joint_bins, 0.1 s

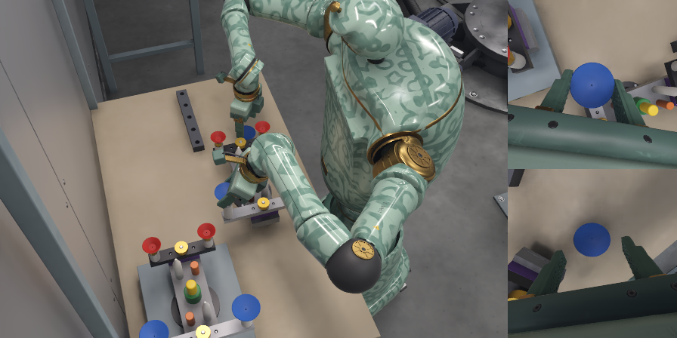R joints 92 42 -89 133 -132 111 87, 350 -143 68, 0 -1 -100, -54 -84 0, 76. L joints 125 54 -104 135 -123 82 -143, 443 160 188, 45 -20 -87, -40 -92 0, 52. Torso joints 303. Base. Camera 503 857 1223, -10 -59 -80, -99 16 1

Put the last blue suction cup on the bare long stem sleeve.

124 128 125 127 123 125 129 175 127 129 127 129 126 127 129 94 128 128 128 128
